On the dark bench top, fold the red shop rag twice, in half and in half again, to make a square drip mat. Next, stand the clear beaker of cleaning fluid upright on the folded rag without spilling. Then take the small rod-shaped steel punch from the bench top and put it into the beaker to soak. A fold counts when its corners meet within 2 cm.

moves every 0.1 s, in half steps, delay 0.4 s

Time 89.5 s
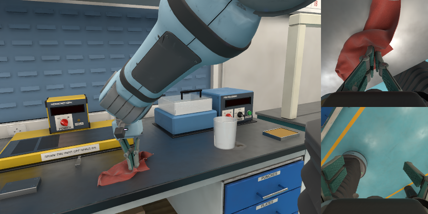C512 R709535354500600500593500464120e674497310 L476579403508600499599492486002e485515345

hold
L499500498502500514510
L502500499503500524512
L502502499502500516500
L498502501501500502512
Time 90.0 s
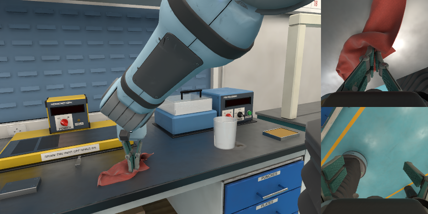C512 R709535354500600500593500464120e674497310 L477580403500600500599500486002e486518344

L492500500499500496500
L488502501498500494514
L486502502500500494500
L486502502500500494518
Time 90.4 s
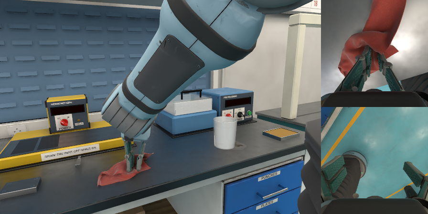C512 R709535354500600500593500464120e674497310 L477580403489599502598511486014e487521342

L484502502499500496500
L486502502499500498518
L486504502
L484504502500500500518
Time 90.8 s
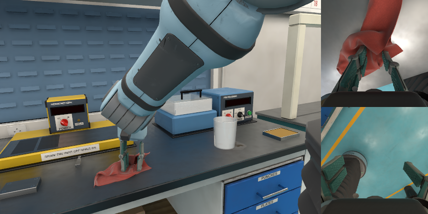C512 R709535354500600500593500464120e674497310 L475580403493600501599507486036e486519343

L484504502
L486504502500500500500
L492502502
L496500501
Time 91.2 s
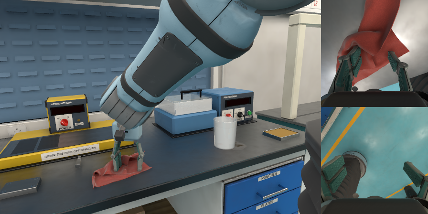C512 R709535354500600500593500464120e674497310 L471580403496600500599504486062e486517344

L498488501
L500472500
L500452500
L499440498500502500485
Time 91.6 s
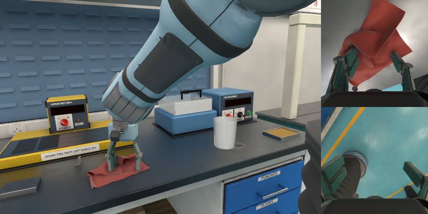C512 R709535354500600500593500464120e674497310 L469581404497600500599503486074e486515346

L505450495499514498500
L507468490499526498473
L509480487499534498500
L510484483498536499486
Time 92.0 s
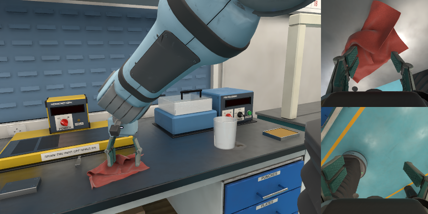C512 R709535355500600500593500464120e674497310 L469575404496600500599504486074e484514345

L512486482498536499500
L512488482499536498487
L513492480499536498500
L513494480498536499500
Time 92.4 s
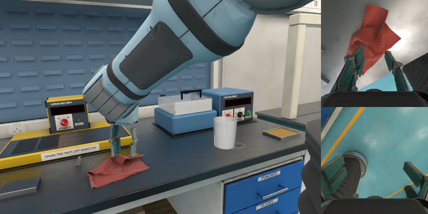C512 R709535354500600500593500464120e674497310 L470567402496600502595504470047e479513341

L512498482498536499500
L512502482499536498500
L510506485499536498500
L507510488498532499500
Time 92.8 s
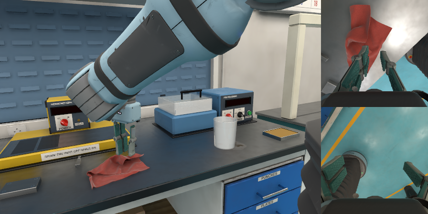C512 R709535354500600500593500464120e674497310 L473564398496600502584504446026e474511337

L504506493498518499500
hold
hold
hold
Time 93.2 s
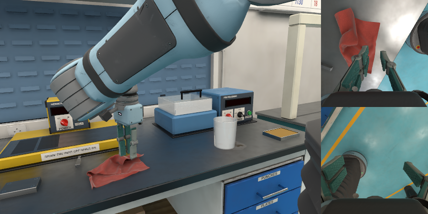C512 R709535354500600500593500464120e674497310 L475565395497600503566504425026e470510333

L500500500500458500500
L500500500500414500500
L500500500500400500500
L499500498500400500500
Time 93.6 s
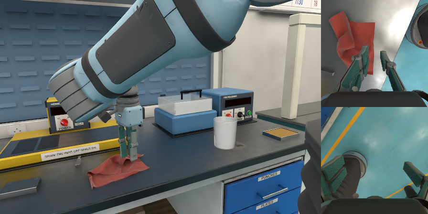C512 R709535354500600500593500464120e674497310 L476566394498600502560503420026e470510333

L499500498500400500500
L500500500500398500500
L500500500500400500500
L500500500500398500500
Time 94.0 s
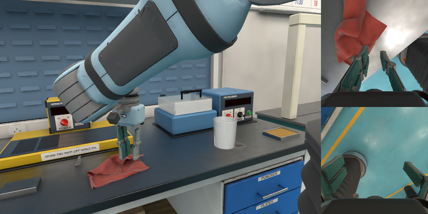C512 R709535354500600500593500464120e674497310 L476566394497600501595503469026e471511334

L500500500500398500500
L502500499500396500500
L501500498501398502500
L500500500501400502500
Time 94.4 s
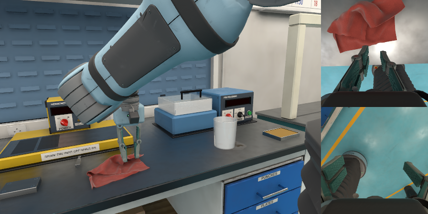C512 R709535354500600500593500464120e674497310 L476566394497600498590503543026e473512335

L500498500502398499500
L500498500502400499500
L500500500500400500500
L498502499500406500500
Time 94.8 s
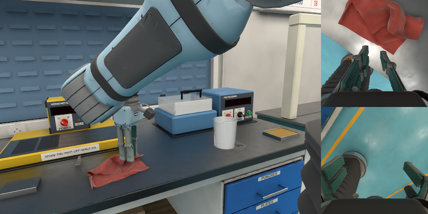C512 R709535354500600500593500464120e674497310 L476566394499600497533504594026e473512336

L486510494502442501500
L470518488505480503497
L463520485507498504497
L465518485507502504500
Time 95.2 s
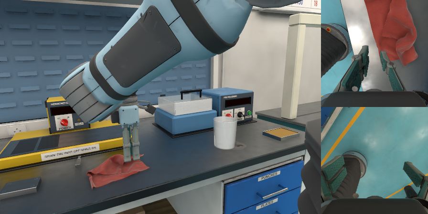C512 R709535354500600500593500464120e674497310 L476566394501600497459503591026e473511335

L478512489
L495502497501500502500
hold
hold
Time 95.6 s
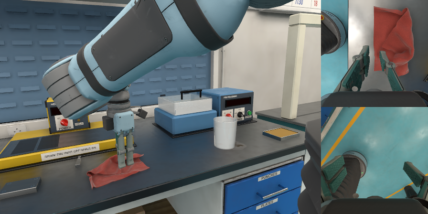C512 R709535354500600500593500464120e674497310 L469570391499600501444499583023e469509331

L500520500
L498538499
L499538498
L502530499
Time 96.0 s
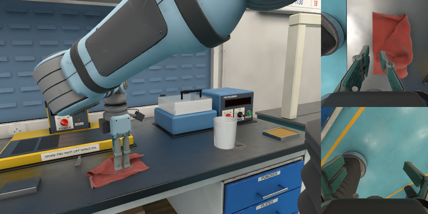C512 R709535354500600500593500464120e674497310 L468570391498600502444497583023e467507329

L500524500
L500518500
L500510500
L500506500500500500495
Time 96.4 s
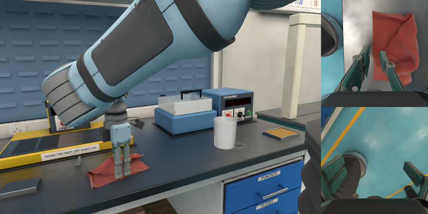C512 R709535354500600500593500464120e674497310 L468577390499600502444498583023e469511330

L500506500500500500500
L499506502500500500493
L497506503
L497506503500500500495
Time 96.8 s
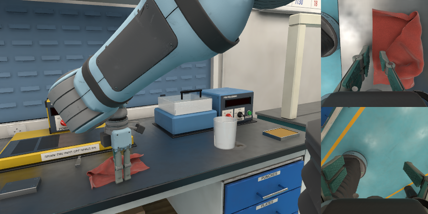C512 R709535354500600500593500464120e674497310 L468580390498600502444497583023e471514330

L495506505
L496506507500500500495
L495506505
L497506503
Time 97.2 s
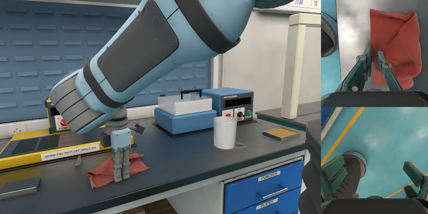C512 R709535354500600500593500464120e674497310 L467581391498600503444497583010e471514330

L497504503
hold
hold
hold
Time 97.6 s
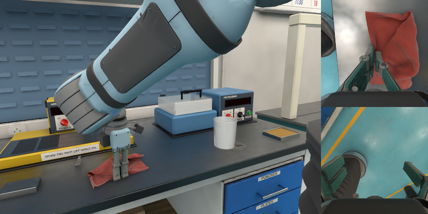C512 R709535354500600500593500464120e674497310 L467581392498600503444496583002e472515331

R500498500 L500502500
R500490500e500490500 L500494500e503492503
R498476501e500474500 L500478500e503478503
R498460501e500460500 L500460500e502462501
R500450500e501452502 L501450498e498454501
